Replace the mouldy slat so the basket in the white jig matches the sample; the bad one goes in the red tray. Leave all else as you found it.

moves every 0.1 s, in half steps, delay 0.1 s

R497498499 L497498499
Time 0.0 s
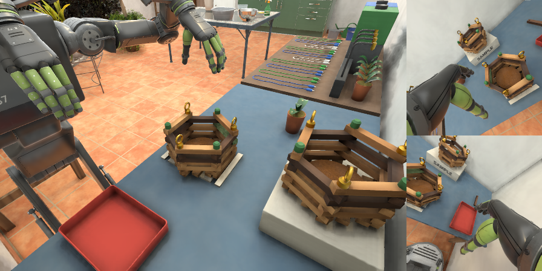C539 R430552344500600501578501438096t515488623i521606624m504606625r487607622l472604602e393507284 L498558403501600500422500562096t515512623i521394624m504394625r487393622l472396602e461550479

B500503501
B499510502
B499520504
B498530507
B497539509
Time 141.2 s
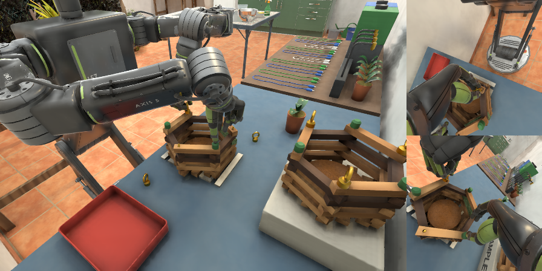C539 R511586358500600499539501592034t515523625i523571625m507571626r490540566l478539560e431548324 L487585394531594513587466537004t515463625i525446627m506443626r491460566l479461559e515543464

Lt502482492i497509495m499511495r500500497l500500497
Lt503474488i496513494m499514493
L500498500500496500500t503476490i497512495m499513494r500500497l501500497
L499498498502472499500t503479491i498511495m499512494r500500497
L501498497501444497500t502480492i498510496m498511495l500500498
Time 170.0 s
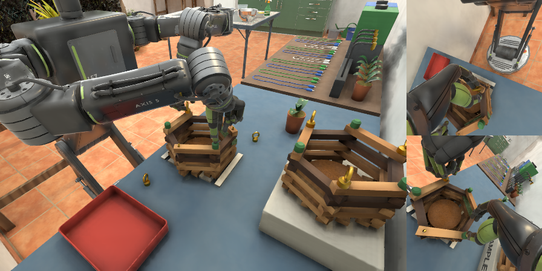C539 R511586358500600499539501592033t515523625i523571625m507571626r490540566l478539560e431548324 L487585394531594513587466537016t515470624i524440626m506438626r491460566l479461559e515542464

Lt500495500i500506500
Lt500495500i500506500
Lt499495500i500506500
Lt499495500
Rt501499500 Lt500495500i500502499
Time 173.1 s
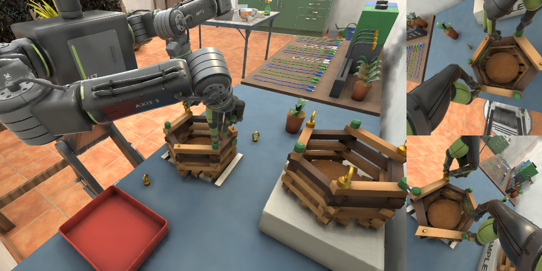C539 R511586358500600499539501592034t515522624i523571625m507571626r490540566l478539560e431548324 L488585395467594492408466479000t513461624i523453625m506440624r490457556l478459551e511525462

L502496499500476500500t500499500i500501500m500501500
Lt500502500i500498501m500498500
Rt502500500 Lt501503500i500495501m500496500
L502498499500500500500t502510500i500485501m500489500r500501502l500501501
Lt503524500i501473501m500477500r500500504l500501504
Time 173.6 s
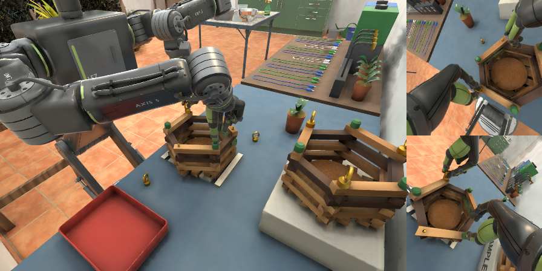C539 R511586358500600499539501592034t515522625i523571625m507571626r490540566l478539560e431548324 L488585395469594487413466463006t512465624i523451625m506437625r490457556l478459551e511525461

Lt504527499i501475500m500483500r500500504l500501503
Lt502515499i500482499m501494500r500501503l501501505
Lt500502500r500503504l501501504
Lt499496501r500502504l501501504
L497498499500514500500r500501503l500500502
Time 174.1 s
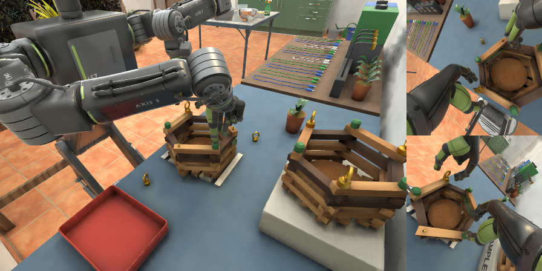C539 R511586358500600499539501592034t515522624i523571625m507571626r490540566l478539560e431548324 L488585395469594487413466463052t515488624i523421625m506420625r490460563l479461558e511525461

L498498496500540500500r500500502e502502510
L500500496500570500500r500500502l500500501
L500500494499596503500e508514529
L497498493499612503500
L495498493498616501500
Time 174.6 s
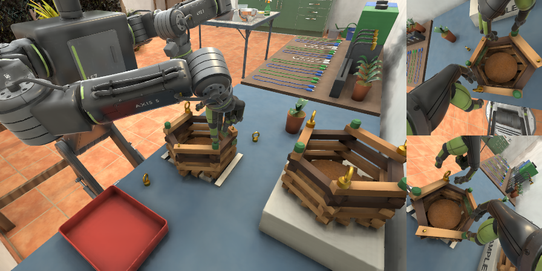C539 R511586358500600499539501592034t515523624i523571625m507571626r490540566l478539560e431548324 L488585394466594507408465519050t515486625i523421625m507421625r490460566l478461560e513528467

L494500496497614499500e505518528
L492498497498614501500
L492498497500616500500
L492498497498616501500
L491498499498616501500t500495500i500505500m500504500
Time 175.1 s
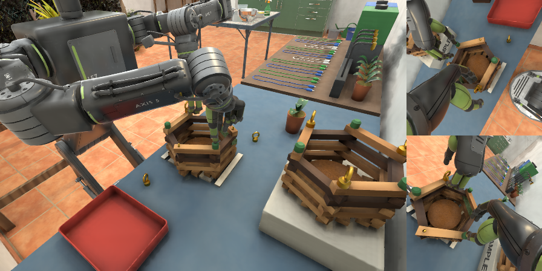C539 R511586358500600499539501592034t515522624i523571625m507571626r490540566l478539560e431548324 L488585394491594534476465591050t515486625i523421625m507421625r490460566l478461560e514535471

L493498503498616501500e503520492
L493500503500618500500t500495500i500505500m500505500
L493498503497616499500t500496500i500505500m500504500
L493500505498604501500t500496500i500505500m500504500
L496500506500582500500t500496500i500505500m500504500
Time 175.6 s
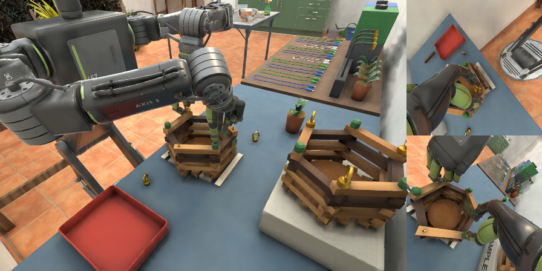C539 R511586358500600499539501592034t515522624i523571625m507571626r490540566l478539560e431548324 L487585394526594523570466563037t515479625i523428625m507427625r490460566l478461560e515541466

L497498503500554500500t500495500i500505500m500504500
L498498501500524500500t500495500i500505500m500504500
Lt500495500i500505500m500504500
Rt501500501 Lt500495500i500505500m500504501
Lt500495500i500505500m500499500
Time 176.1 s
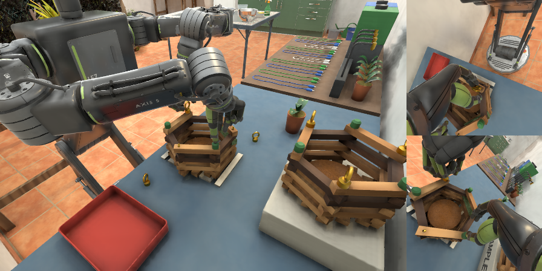C539 R511586358500600499539501592034t515522624i523571625m507571626r490540566l478539560e431548324 L487585394532594513587466536023t515472625i523436626m507432625r490460566l478461560e515542464

Lt500495500i500505500m500499500
Lt500495500i500506500
Lt500495500i500506500
Lt500500499i500506500
Li500506500
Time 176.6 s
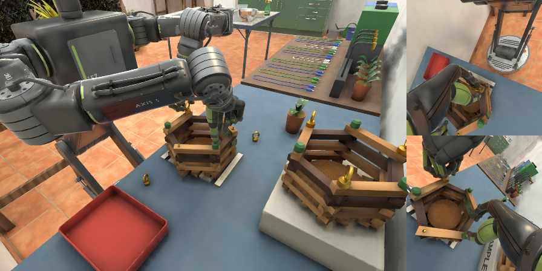C539 R511586358500600499539501592034t515523625i523571625m507571626r490540566l478539560e431548324 L487585394532594513587466537014t515467625i523445626m507431626r490460566l478461560e515542464

Lt501493498i500502499m500503499r500500499l501500499
Lt501489498i499502498m500505499r500500497l501500497
Rt501499500
Lt501490497i500501498m499505498r500500497l501500497
Lt502489497m499506498r500500497l501500497
